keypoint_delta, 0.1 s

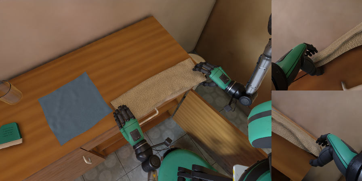R 298 716 422, -51 70 49, -49 -71 50, 70, tips 15 4 124, 21 89 125, 4 90 125, -12 90 122, -27 89 109. L -48 718 229, -42 57 71, 29 82 -49, 69, tips 15 -5 124, 21 -89 125, 4 -90 125, -13 -87 122, -27 -89 109. Camera 1518, -1 90 44, 100 1 0

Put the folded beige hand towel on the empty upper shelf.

R496498504495494505502502498t500504500i500497500m500498500r500499500l499500500 L501496497497490507504511494t500488500i500507500m500505500r500505500l500504500
